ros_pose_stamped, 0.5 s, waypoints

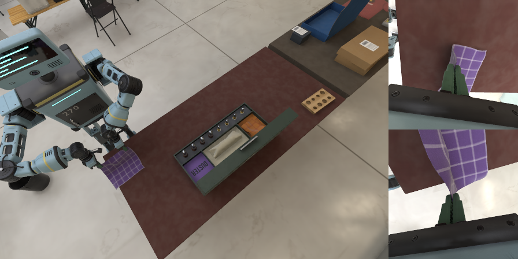R 412 -118 922, 20 0 -98, 98 1 20, 2. L 411 69 923, 19 0 -98, 98 0 19, 2. Base. Camera 1099 252 2036, -41 21 -89, 60 80 -9
right_pose: {position: {x: 0.4116, y: -0.1185, z: 0.9222}, orientation: {x: 0.702, y: 0.706, z: 0.070, w: 0.069}}
right_gripper: {position: 0.0019}
left_pose: {position: {x: 0.4107, y: 0.0686, z: 0.9226}, orientation: {x: 0.703, y: 0.704, z: 0.066, w: 0.069}}
left_gripper: {position: 0.0019}
base: {forward: 0.0000, left: 0.0000, turn_left: 0.000}

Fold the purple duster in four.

right_pose: {position: {x: 0.3696, y: -0.1188, z: 0.8854}, orientation: {x: 0.703, y: 0.706, z: 0.059, w: 0.057}}
right_gripper: {position: 0.0000}
left_pose: {position: {x: 0.3677, y: 0.0690, z: 0.8856}, orientation: {x: 0.705, y: 0.705, z: 0.058, w: 0.056}}
left_gripper: {position: 0.0003}
base: {forward: 0.0001, left: 0.0001, turn_left: 0.000}
